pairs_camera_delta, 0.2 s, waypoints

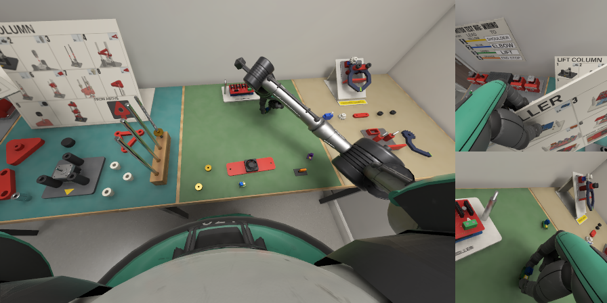R 155 -168 600, -1 49 87, 82 -50 29, 8, tips 15 29 125, 16 61 126, 7 44 74, -10 40 66, -21 39 60. L -653 -157 68, 25 38 89, 68 59 -44, 0, tips 15 -35 124, 21 -47 125, 5 -48 123, -12 -48 122, -28 -49 109. Base. Head -6 56. Camera 1312, 1 -49 -87

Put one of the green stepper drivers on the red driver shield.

R: position x=+1 y=-8 z=-14 grip=-8 thumb thumb_x=+1 thumb_y=+7 thumb_z=-2 index index_x=+1 index_y=-8 index_z=-3 middle middle_x=+0 middle_y=+0 middle_z=-2 ring ring_x=+0 ring_y=+1 ring_z=-2 little little_x=+0 little_y=+0 little_z=-2 | L: position x=+0 y=+0 z=-1 rotation rx=+0.1 ry=+0.0 rz=+0.0 grip=+1 thumb thumb_x=+3 thumb_y=-22 thumb_z=-8 index index_x=-2 index_y=+17 index_z=-9 middle middle_x=+0 middle_y=+3 middle_z=-2 ring ring_x=+0 ring_y=+1 ring_z=+0 little little_x=+0 little_y=-1 little_z=+0 | base forward=+0 left=+0 turn_left=+0.0
